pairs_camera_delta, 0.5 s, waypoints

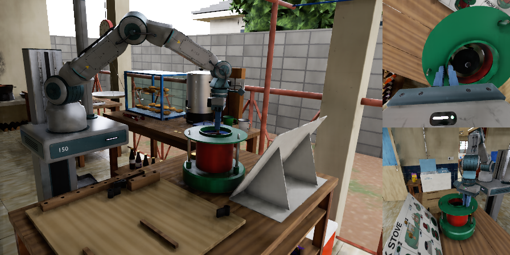R 108 -7 1091, -3 97 24, -21 23 -95, 10. Camera 1279, 2 -97 -26

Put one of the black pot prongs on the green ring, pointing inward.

position x=-19 y=-37 z=-23 rotation rx=-0.1 ry=+1.7 rz=+0.5
